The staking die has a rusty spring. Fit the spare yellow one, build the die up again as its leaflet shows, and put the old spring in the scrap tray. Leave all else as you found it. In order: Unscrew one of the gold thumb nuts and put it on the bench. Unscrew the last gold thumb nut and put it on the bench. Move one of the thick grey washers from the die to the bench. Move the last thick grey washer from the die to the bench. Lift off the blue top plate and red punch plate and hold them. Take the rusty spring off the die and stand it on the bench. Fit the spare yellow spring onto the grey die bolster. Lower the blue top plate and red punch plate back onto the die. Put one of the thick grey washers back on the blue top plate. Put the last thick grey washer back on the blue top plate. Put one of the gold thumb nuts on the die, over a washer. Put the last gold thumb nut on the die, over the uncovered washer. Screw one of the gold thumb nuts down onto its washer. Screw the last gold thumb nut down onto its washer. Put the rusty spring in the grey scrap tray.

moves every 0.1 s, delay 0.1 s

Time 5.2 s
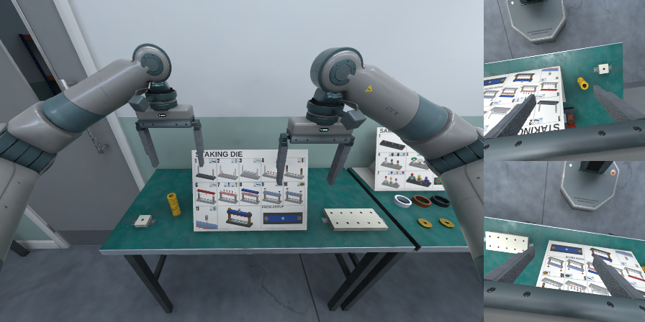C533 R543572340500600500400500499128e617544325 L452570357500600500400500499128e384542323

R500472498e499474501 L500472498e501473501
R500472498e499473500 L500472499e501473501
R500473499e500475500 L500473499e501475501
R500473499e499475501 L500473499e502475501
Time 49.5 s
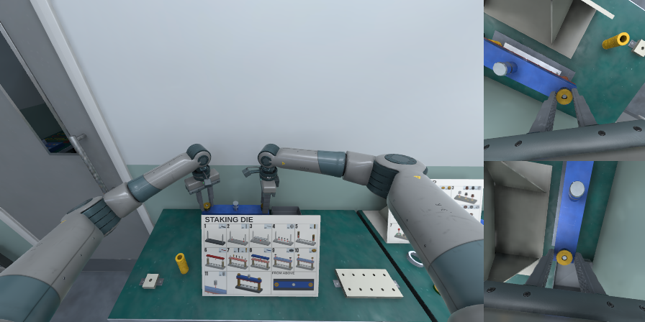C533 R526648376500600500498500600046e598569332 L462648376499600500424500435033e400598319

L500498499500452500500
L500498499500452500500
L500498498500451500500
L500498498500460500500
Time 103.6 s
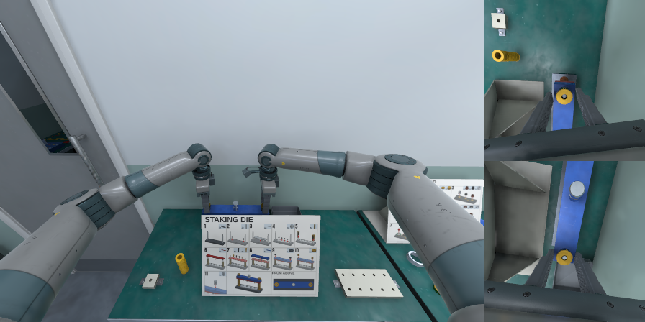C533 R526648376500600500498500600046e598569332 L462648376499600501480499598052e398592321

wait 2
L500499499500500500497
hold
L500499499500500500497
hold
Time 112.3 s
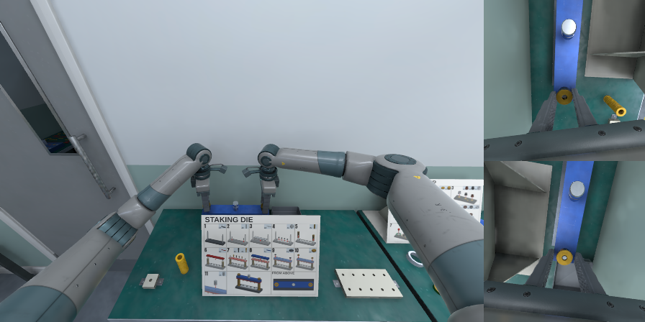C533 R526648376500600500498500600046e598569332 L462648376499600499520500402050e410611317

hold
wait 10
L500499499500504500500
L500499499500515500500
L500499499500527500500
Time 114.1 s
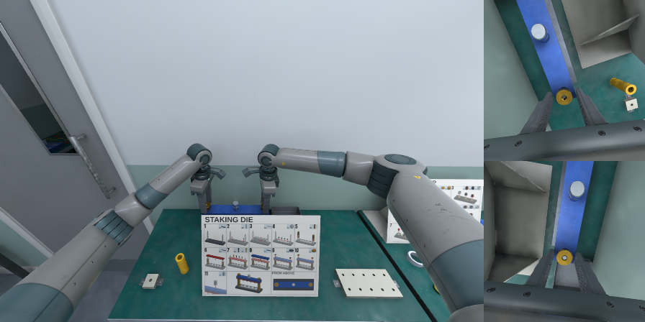C533 R526648376500600500498500600046e598569332 L462648376498600500476499403052e407608317

L500498499499537500500
L500499499499537500500
L500499499499538500500
L500499499500538500500
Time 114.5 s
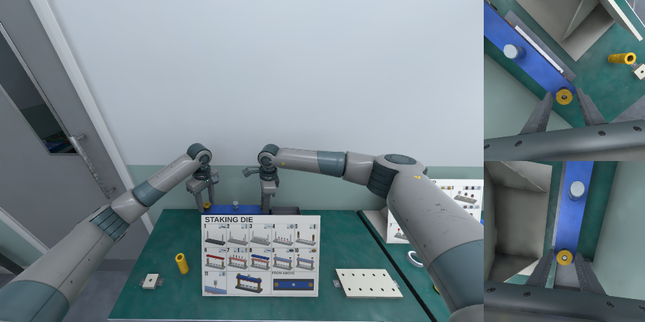C533 R526648376500600500498500600046e598569332 L462648376498600500435499424052e405605318

L500499499500537500500
L501499499500537500500
L500498499499537500500
L500499499499538500500
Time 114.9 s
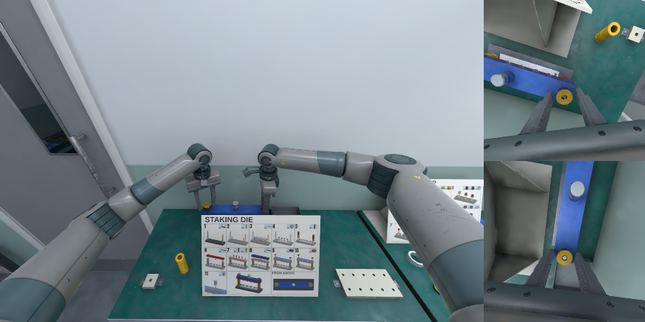C533 R526648376500600500498500600046e598569332 L462648376498600500408498461052e403602319

L500499499499537500500
L500499499500537500500
L500498499500537500500
L500499498500538500500
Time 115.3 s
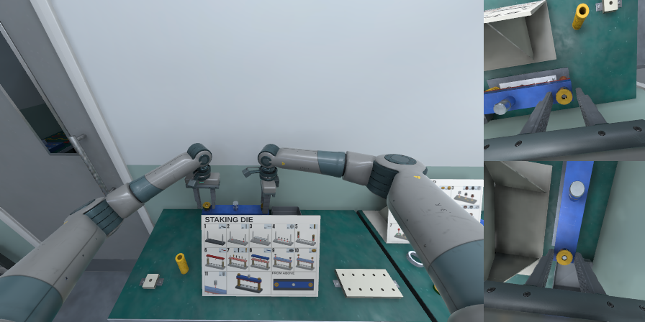C533 R526648376500600500498500600046e598569332 L462648376498600500400498506052e402599320

L500499498499538500500
L500499499499537500500
L500499499499537500500
L500499499500537500500
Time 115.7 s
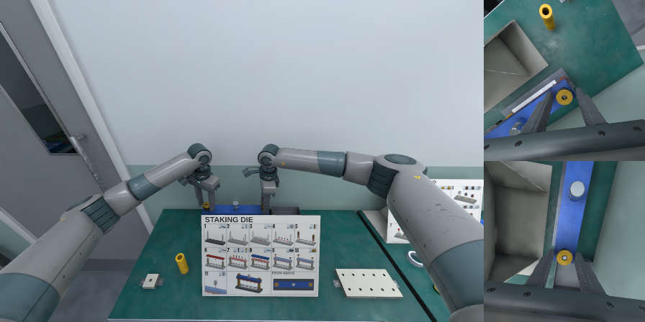C533 R526648376500600500498500600046e598569332 L462648376498600500414498551052e400596320

L500499499500538500500
L500499498500538500500
L501498499500537499500
L501499499500537500500
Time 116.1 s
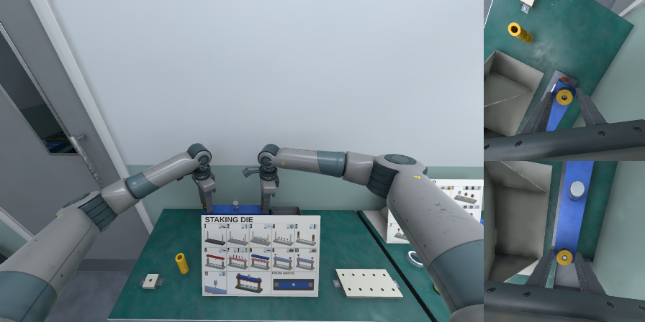C533 R526648376500600500498500600046e598569332 L462648376498600501446499584052e399594320

L500499499500533500500
L500499498500522500500
hold
L500499499500503500500
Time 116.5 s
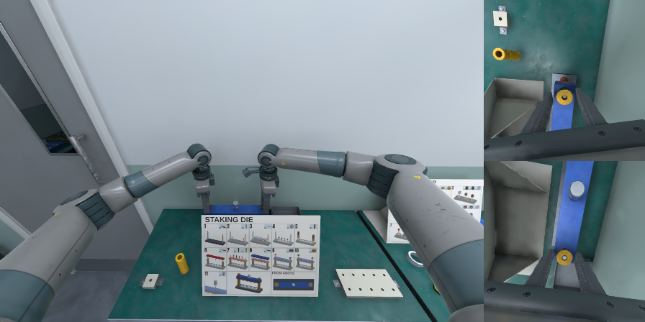C533 R526648376500600500498500600046e598569332 L462648376499600501479499598052e398592321

hold
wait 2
L501498499
hold
hold
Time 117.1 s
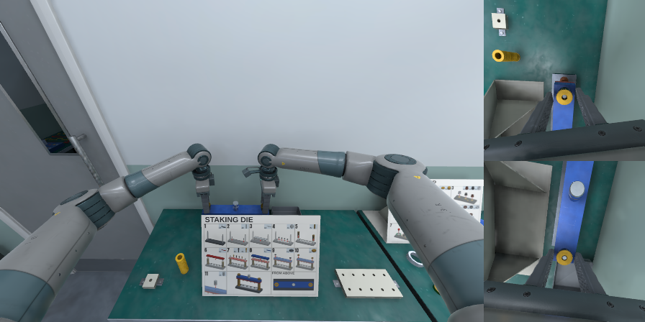C533 R526648376500600500498500600046e598569332 L462648376499600501480499598052e398592321

L500499499
hold
L500499499500500500497
hold
L500499499500500500497
hold
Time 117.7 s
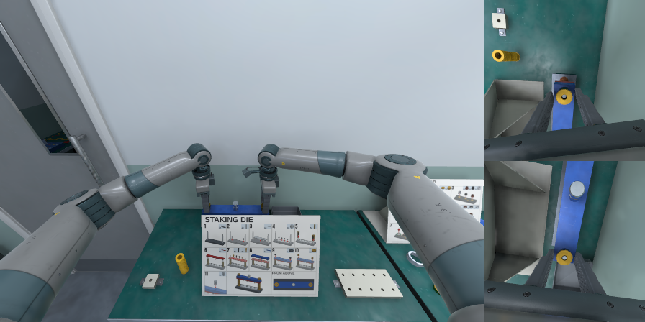C533 R526648376500600500498500600046e598569332 L462648376499600501480499598049e398592321

L500499499500500500497
hold
L501499499500500500497
hold
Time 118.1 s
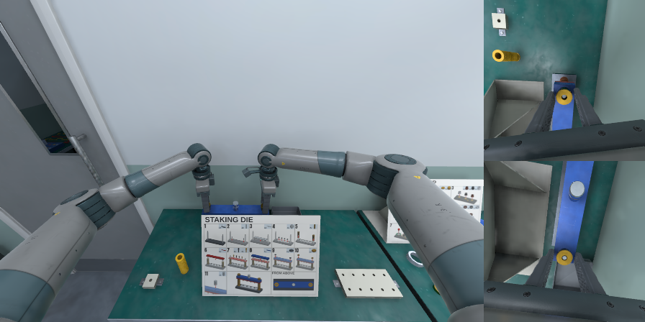C533 R526648376500600500498500600046e598569332 L462648376499600501480499598039e398592321

L500499499500500500497
hold
L500499498500500500497
hold
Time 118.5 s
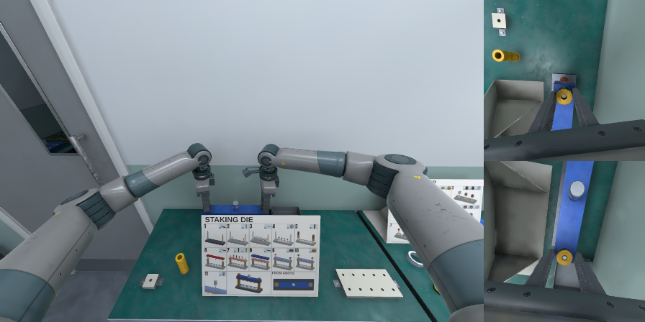C533 R526648376500600500498500600046e598569332 L462648376499600500480499598036e398592321

L500499499500500500497
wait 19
L500499499500495500500
L500499499501480500500
L500499499501465500500
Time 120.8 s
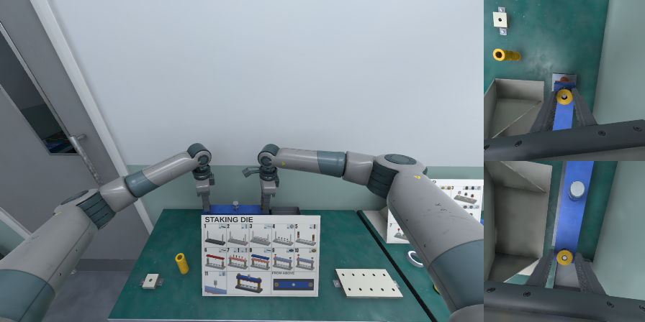C533 R526648376500600500498500600046e598569332 L462648376499600500472499596034e398592321

L500499499501455500500
L500499499501452500500
L500499499501452500500
L500499499501452500500
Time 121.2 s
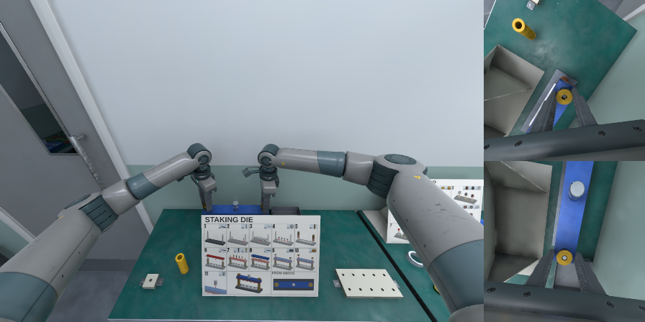C533 R526648376500600500498500600046e598569332 L462648376499600500425499566034e400596320

L500499499501452500500
L500499499501451500500
L500499499501451500500
L500499499501452500500
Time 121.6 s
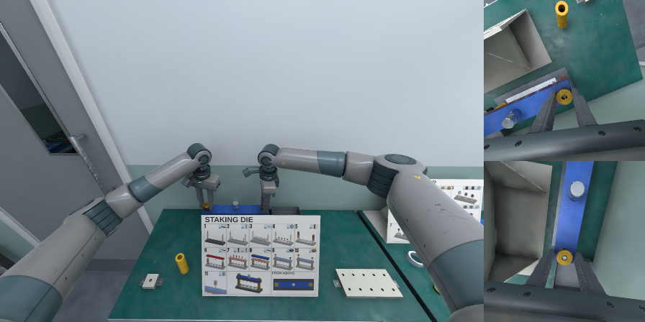C533 R526648376500600500498500600046e598569332 L462648376499600500401499512034e402600319

L500499499501452500500
L500499499501452500500
L500499499500451500500
L500499499500451500500
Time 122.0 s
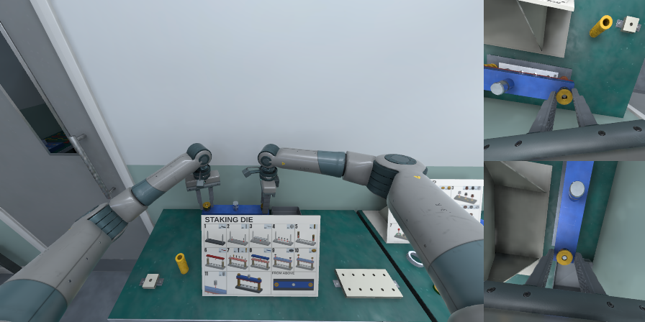C533 R526648376500600500498500600046e598569332 L462647376499600500408499461034e404604319

L500499499501452500500
L500499498501452500500
L500499498501452500500
L500499498501451500500
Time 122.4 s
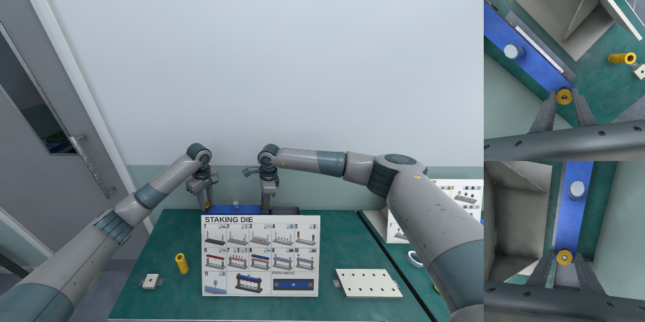C533 R526648376500600500498500600046e598569332 L462647376499600500452499412034e408610317

L500499498501451500500
L500499499501452500500
L500499499500457500500
L500499499500472500500
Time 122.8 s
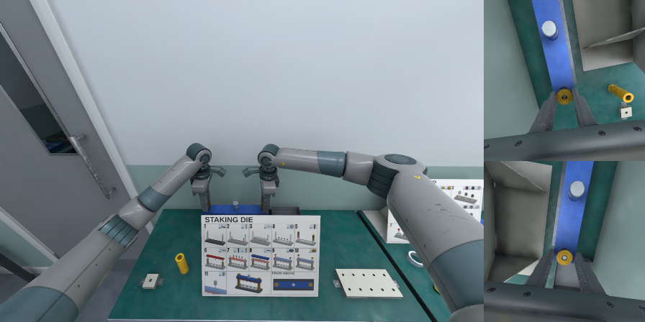C533 R525648376500600500498500600046e598569332 L462647376499600499502500400034e410612316

hold
L500499499500496500500
hold
hold
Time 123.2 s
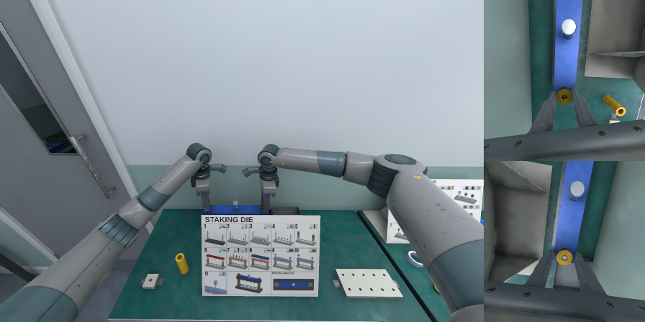C533 R526648376500600500498500600046e598569332 L462647376499600499521499402034e410612317

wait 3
L500498499e498494502
Le496492503
hold
L500497499e497493503
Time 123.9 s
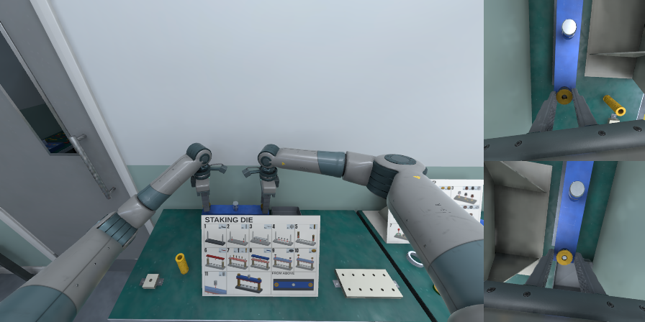C533 R526648376500600500498500600046e598569332 L462648376499600499521499402034e409610317

Le497493503
L500497499
L500498498e497493503
L500497498e497493503
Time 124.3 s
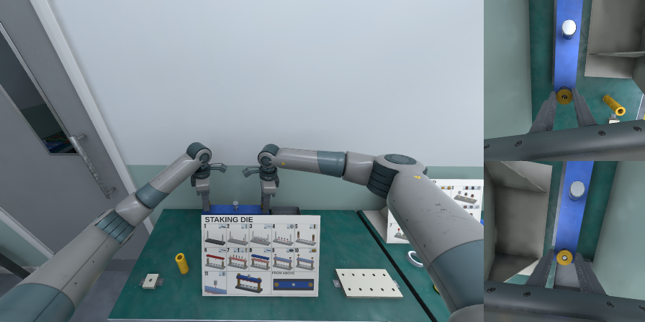C533 R526648376500600500498500600046e598569332 L462647376499600499520499402034e408608318

Le497492503
L500497499
Le499494502
L500498499
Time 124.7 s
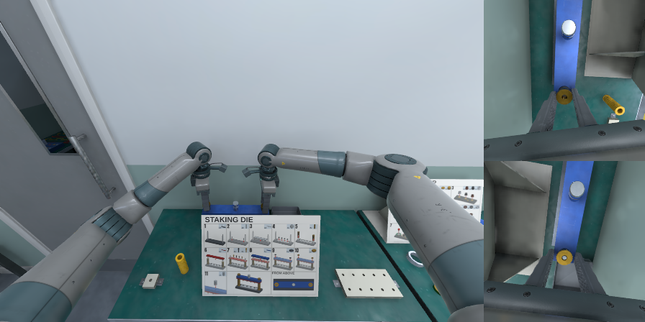C533 R526648376500600500498500600046e598569332 L462646376499600499521499402034e406606318

hold
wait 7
L500500499
hold
L501501499
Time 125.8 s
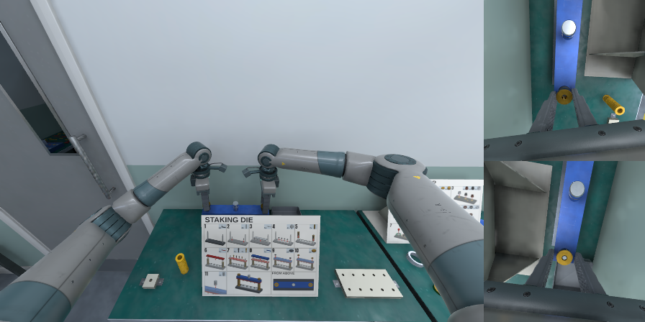C533 R526648376500600500498500600046e598569332 L462646376499600499521499402034e406606318

L501501499
L500501498
hold
L500500499
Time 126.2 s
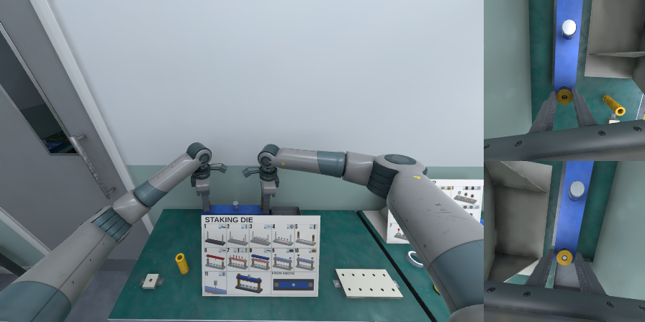C533 R526648376500600500498500600046e598569332 L462647376499600499521499402034e406606318

hold
hold
hold
L500499499500500500518
hold
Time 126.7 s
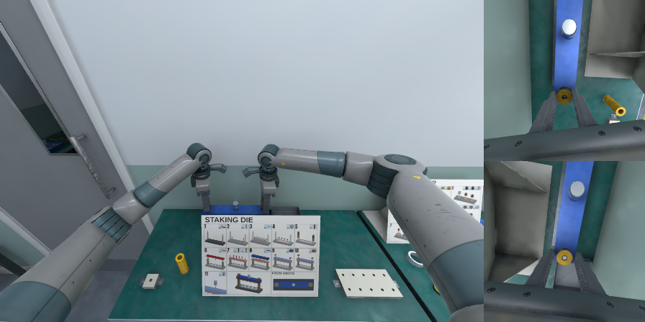C533 R526648376500600500498500600046e598569332 L462648376499600499521499402052e406606318

hold
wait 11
L500499498500504500500
L500499498500515500500
L500499498500527500500
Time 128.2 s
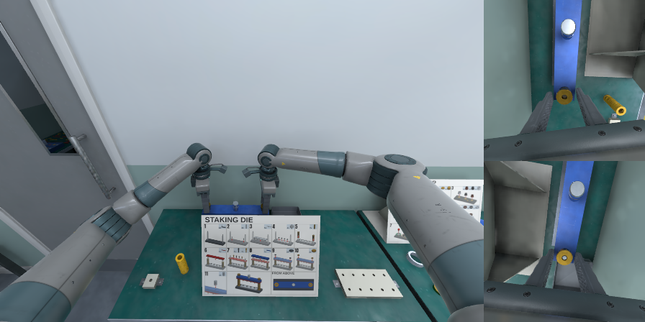C533 R526648376500600500498500600046e598569332 L462648376499600499514499401052e406606318

L500498499500535500500
L500498499500537500500
L500499499500537500500
L500499499499537500500
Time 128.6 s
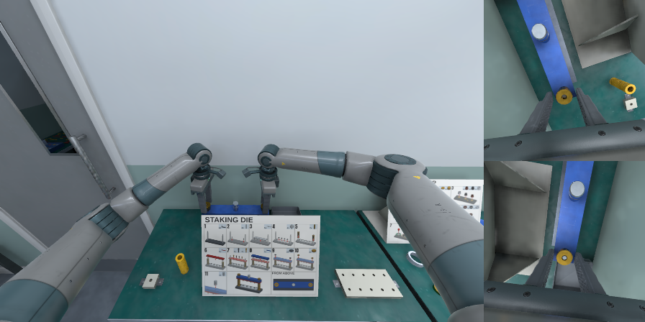C533 R526648376500600500498500600046e598569332 L462648376498600499471499404052e404603319

L500499499499538500500
L500498499500538500500
L500499499500538500500
L500499499500537500500
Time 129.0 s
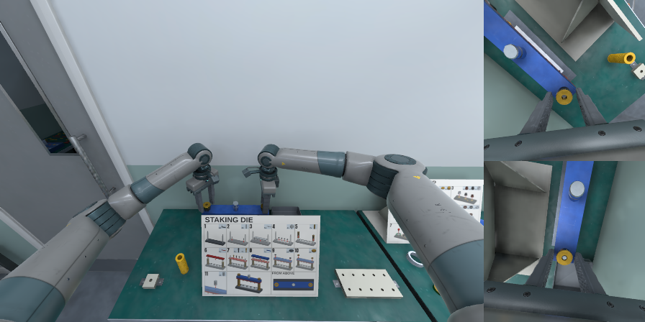C533 R526648376500600500498500600046e598569332 L462648376498600500435498424052e403601319

L500499499499537500500
L500499499499537500500
L500499499499537500500
L500499499500537500500
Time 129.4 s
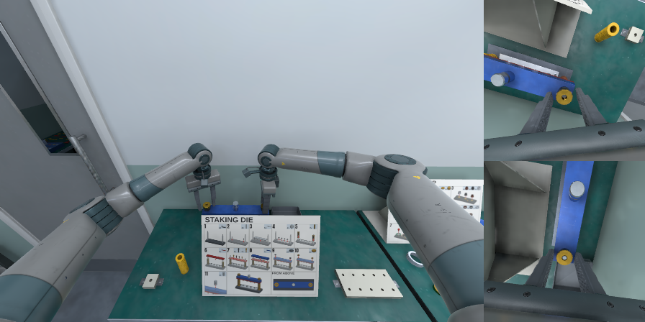C533 R526648376500600500498500600046e598569332 L462648376498600500406498466052e401598320

L500498499500538500500
L500498499500538500500
L500499499500537500500
L500500499499537500500
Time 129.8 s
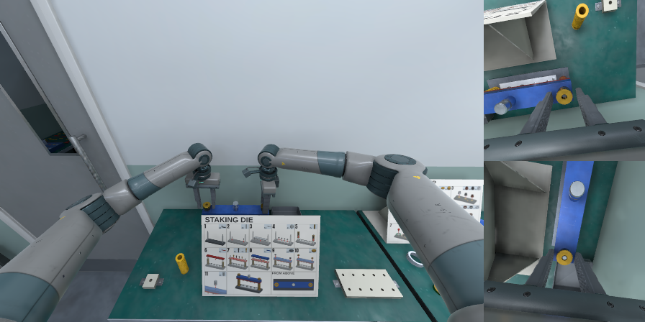C533 R526648376500600500498500600046e598569332 L462648376498600501401498512052e400595320

L500499499499537500500
L500498499499538500500
L500499499500538500500
L500499499500537500500
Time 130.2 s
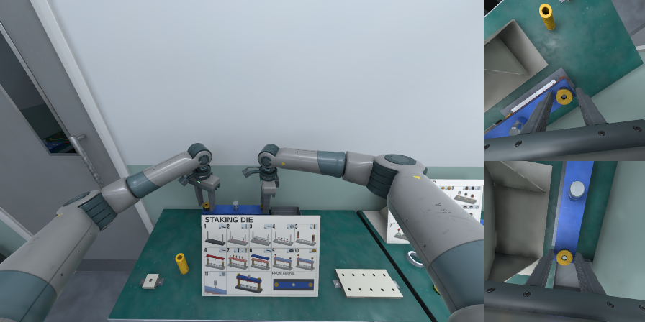C533 R526648376500600500498500600046e598569332 L462648376498600500414498551052e399593321

L500499499500537500500
L501499499500537500500
L501498499500538500500
L500499498499538500500
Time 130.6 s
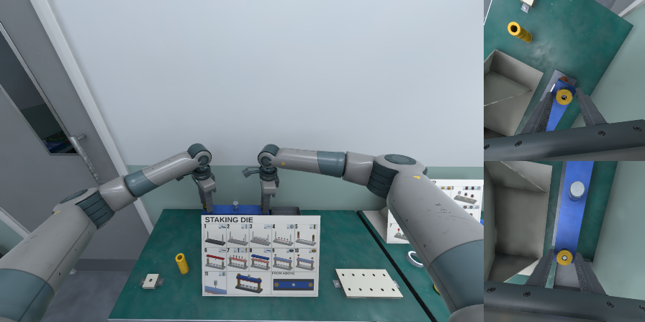C533 R526648376500600500498500600046e598569332 L462648376498600501445498584052e398591321

L500499498499534500500
L500499499500522500500
hold
hold
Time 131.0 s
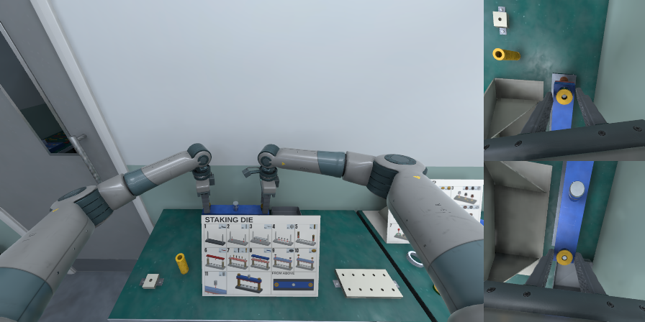C533 R526648376500600500498500600046e598569332 L462648376499600501480499598052e397589321

L500499498
hold
hold
hold
L500499499500500500497
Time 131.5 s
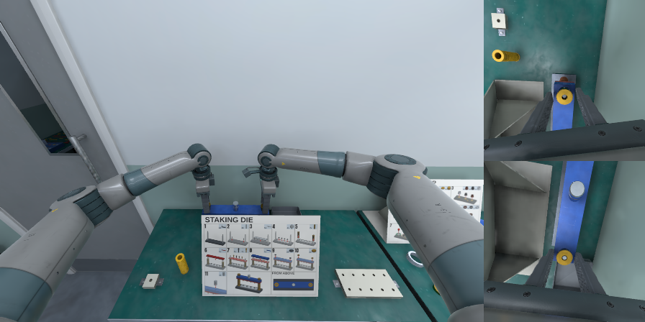C533 R526648376500600500498500600046e598569332 L462648376499600501480498598052e397589321

hold
L500499499500500500497
hold
L501499499500500500497
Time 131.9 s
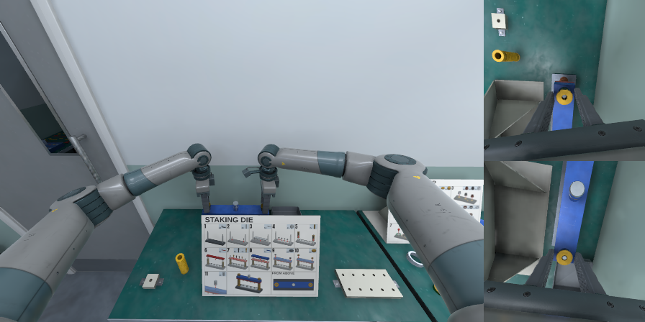C533 R526648376500600500498500600046e598569332 L462648376499600501480499598046e397589321

hold
L500499499500500500497
hold
L500499499500500500497
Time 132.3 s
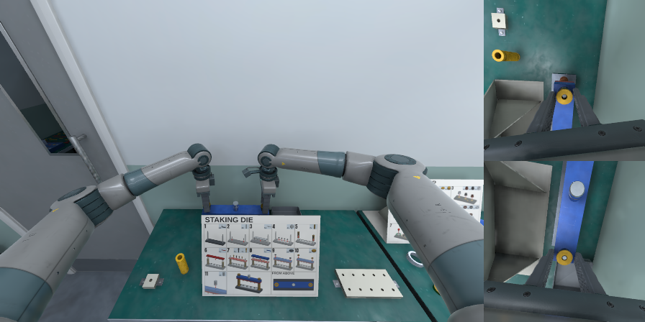C533 R526648376500600500498500600046e598569332 L462648376499600501480499598040e397589321

hold
L500499498500500500497
hold
L500499499500500500497
